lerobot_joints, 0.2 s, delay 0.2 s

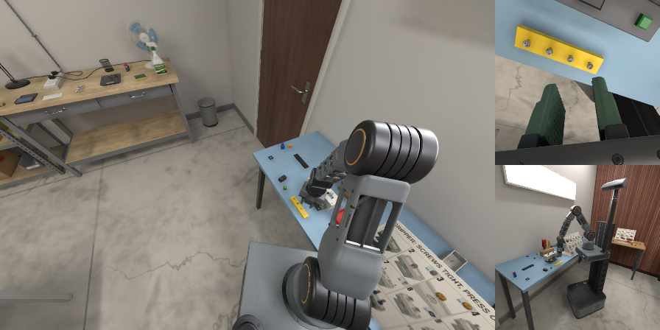R joints 6 30 128 -1 22 18, 403 -38 925, 0 -1 -100, -39 -92 1, 31. Torso joints 594. Base. Camera 15 179 1617, 63 10 -77, 16 -99 0
{"j1.pos": 6.1, "j2.pos": 29.7, "j3.pos": 128.5, "j4.pos": -1.5, "j5.pos": 21.7, "j6.pos": 18.5, "grip.pos": 33, "t1.pos": 594.5, "forward.pos": 0.0, "left.pos": 0.0, "turn_left.pos": 0.0}

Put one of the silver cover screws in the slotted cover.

{"j1.pos": -0.9, "j2.pos": 39.7, "j3.pos": 118.7, "j4.pos": -1.0, "j5.pos": 21.6, "j6.pos": 53.8, "grip.pos": 24, "t1.pos": 594.5, "forward.pos": -0.2, "left.pos": 0.0, "turn_left.pos": 0.0}
